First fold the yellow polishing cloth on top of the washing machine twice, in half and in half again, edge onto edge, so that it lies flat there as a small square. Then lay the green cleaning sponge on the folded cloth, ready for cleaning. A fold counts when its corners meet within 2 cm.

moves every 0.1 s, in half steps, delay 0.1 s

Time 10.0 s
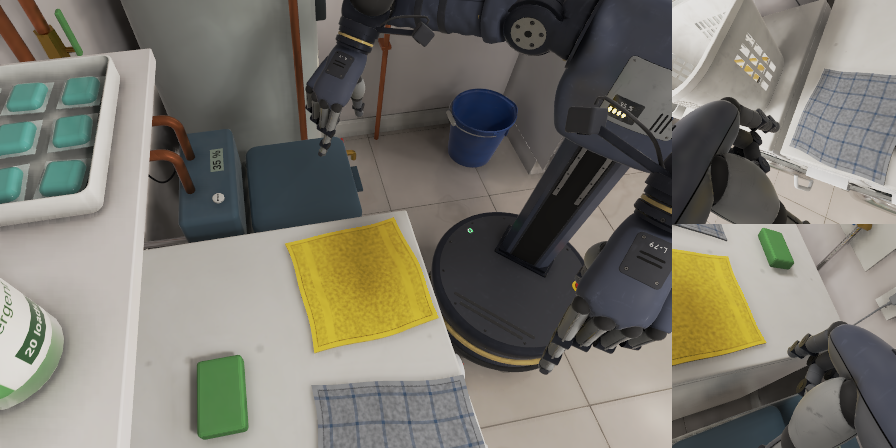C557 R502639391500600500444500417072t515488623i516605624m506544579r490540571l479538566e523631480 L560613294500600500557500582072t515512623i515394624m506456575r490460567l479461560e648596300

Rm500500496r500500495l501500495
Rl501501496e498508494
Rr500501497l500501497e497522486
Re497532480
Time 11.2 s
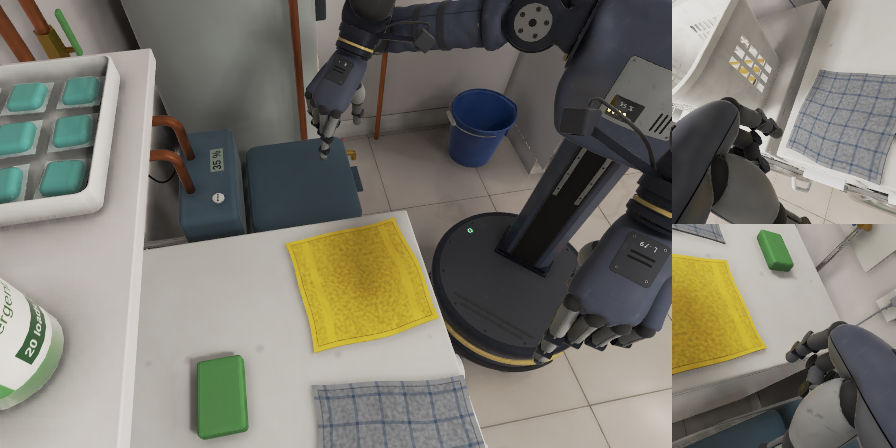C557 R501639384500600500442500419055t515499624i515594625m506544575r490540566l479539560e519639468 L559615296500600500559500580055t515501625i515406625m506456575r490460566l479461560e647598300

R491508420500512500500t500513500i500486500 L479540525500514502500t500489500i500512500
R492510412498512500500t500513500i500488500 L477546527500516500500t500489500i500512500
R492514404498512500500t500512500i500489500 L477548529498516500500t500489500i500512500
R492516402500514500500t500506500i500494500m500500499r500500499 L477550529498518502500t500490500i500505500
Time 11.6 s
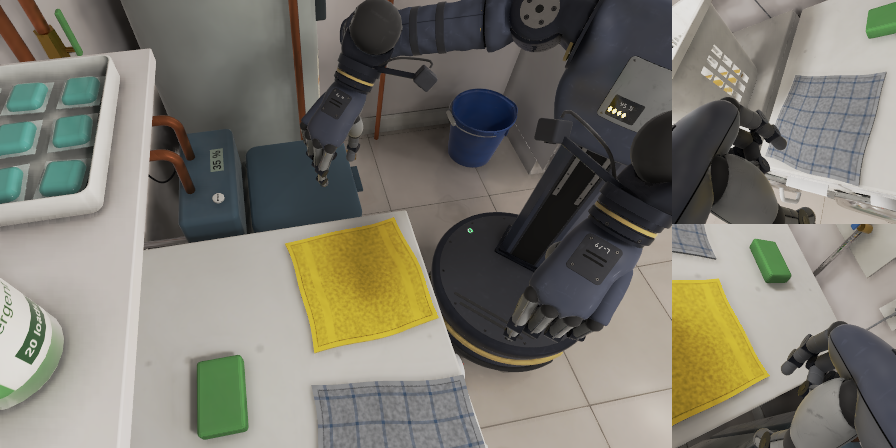C557 R500641366501600500435500424032t515515624i515578625m506544575r490540566l479539560e513639450 L554625302500600499568501573035t515488625i515421625m506456575r490460566l479461560e645604300

R492518402500514500500t501519497i501480497m500500497r500500497l500501498 L477552529500518502500t500497500i500505500
R494520404500514500500t500502500i500498500m501500500r500499500l501500500 L477554529500518502500t500498500
R492524406500516500500t500508499i500491499m501500500r499500500 L477556529500520502500t500497500e494530502
R492528406500516502500t499493501i499508501m500500502r500500501l500500501 L477556531500522502500t501489498i501511498m500500498r500500498l500500499e494530502
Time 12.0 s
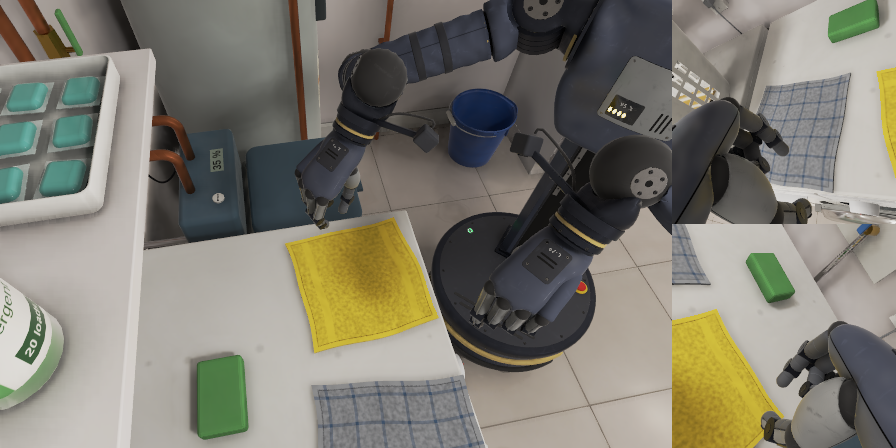C557 R498646345501600501427502432017t515524624i516569625m507544573r490540566l479539559e514642428 L549637308498600499578502563027t515483625i516425625m506456575r490460566l479461560e643611300

R492532408498516502500 L479558529500522502500t500498500i499500500m500500499r500500499e496530502
R492536410498518500500 L479562527498524502500i499498500e494534504
R492540412500522500500 L479564527498526502500m500500501r500500501
R492546416500524500500 L479566527500530502500
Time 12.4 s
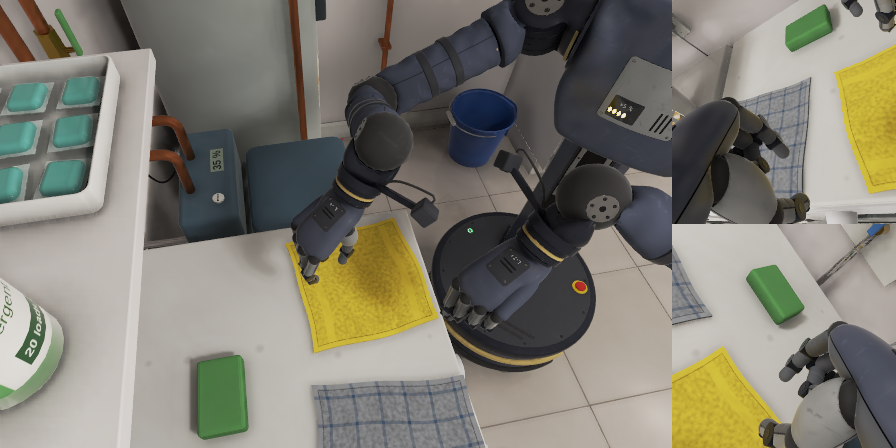C557 R496653325501600501418502443025t515519624i515574625m506544575r490540566l478539559e518643409 L544650314497600498588503547024t515480625i515426625m506456574r490460566l478461559e642618301

R493550424500524500500 L481566523500532504500
R494548444500522500500 L487558515500528504500
R496542464498518502500 L491546512498522502500
R497536480498510502500 L496536508500514500500
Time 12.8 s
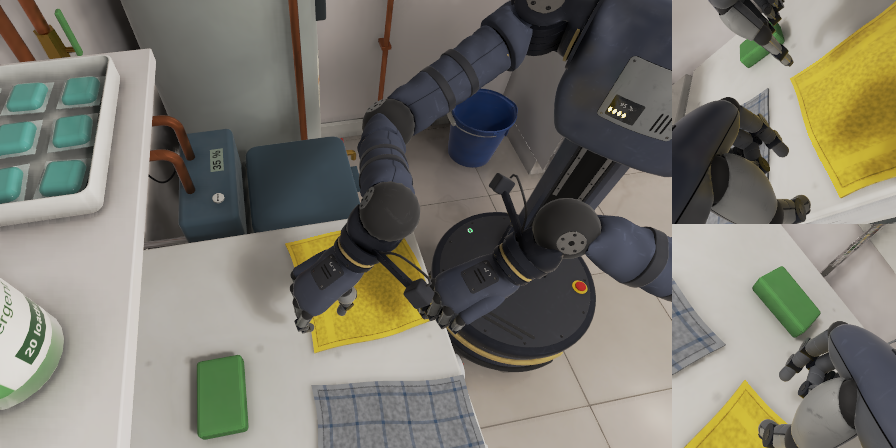C557 R495663311502600501410502456025t515519624i515574625m506544575r490540566l478539559e524644397 L540663318495600498596505528025t515481625i515426625m506456574r490460566l478461559e643626302

R498530490500504500500 L498530506500506500500
R500518496 L500518502
hold
hold
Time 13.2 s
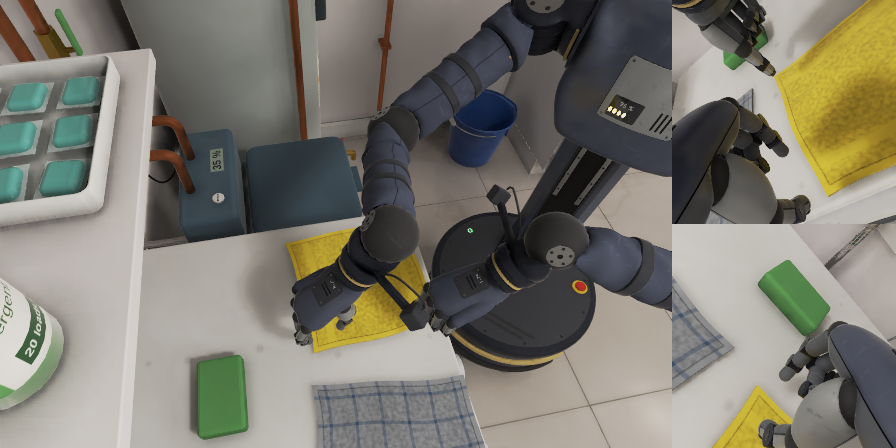C557 R495667310502600501409502458025t515519624i515574625m506544575r490540566l478539559e526645396 L540667318495600499597505526025t515481625i515426625m506456574r490460566l478461559e643629302

hold
L500500500
hold
R498508500 L498508506
R498520500 L493520514
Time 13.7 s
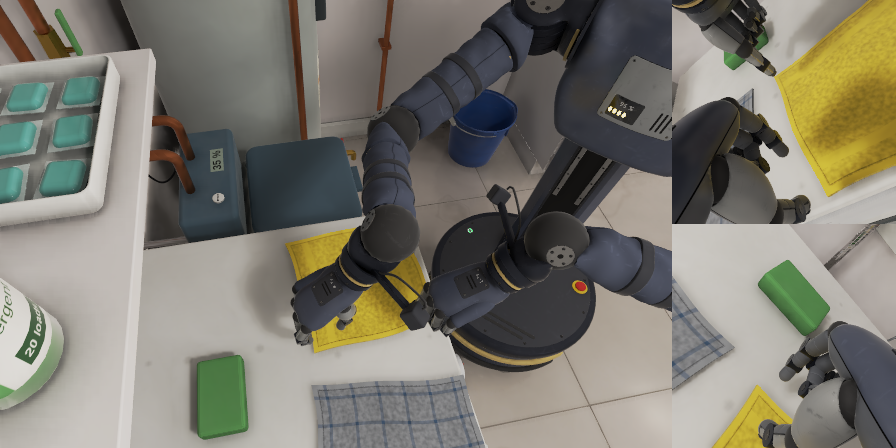C557 R495667310502600501409502458025t515519624i515574625m506544575r490540566l478539559e526645396 L540667318495600499597505526025t515481625i515426625m506456574r490460566l478461559e643629302

R498532502498500500500 L491532518
R498542502 L491540516e494514508
R498540502 L494538510
R500528500 L498530504500500502500
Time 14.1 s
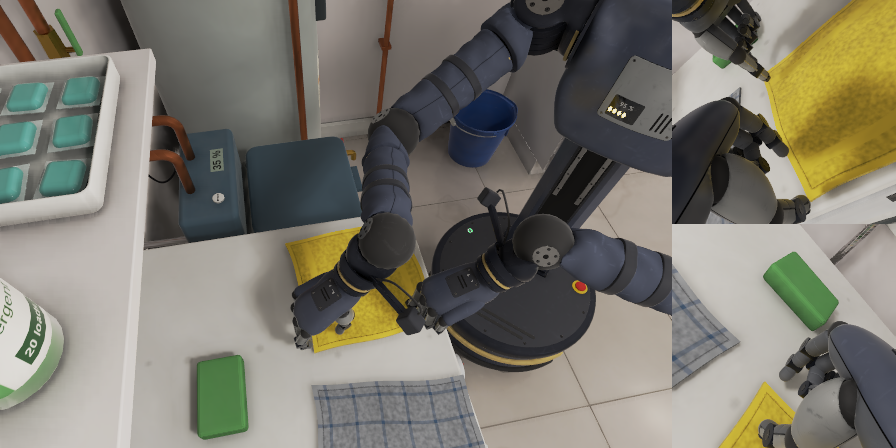C557 R495675310502600500409502458025t515519624i515574625m506544575r490540566l478539559e526649398 L538674322495600499597505526025t515481625i515426625m506456574r490460566l478461559e641632304

R502518500 L500520502
R502512500 L502514500
R500508500t501500500
L500508500
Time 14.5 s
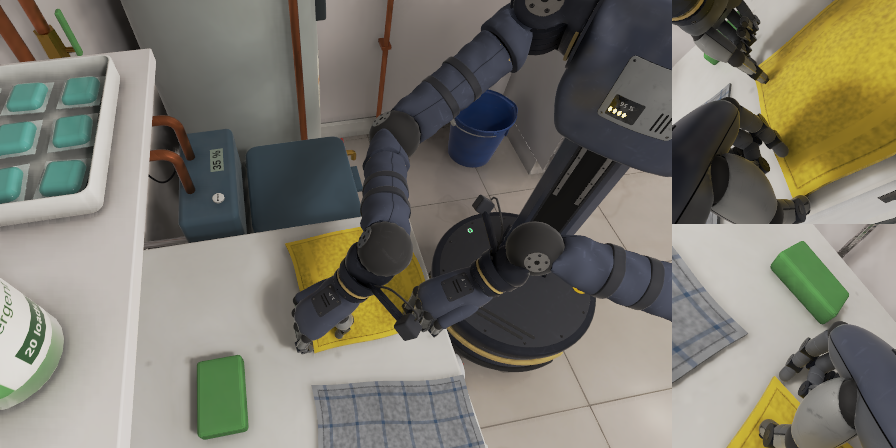C557 R495678310502600500409501458024t514520624i515574625m506544575r490540566l478539559e527650398 L538678322494600499596506526024t515480625i515426625m506456574r490460566l478461559e641634304

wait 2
Lt500498500
R500508500t501504500i500496500 Lt500494500i500505500
R502508500 L496506498
R504510500i500496500 L494508496
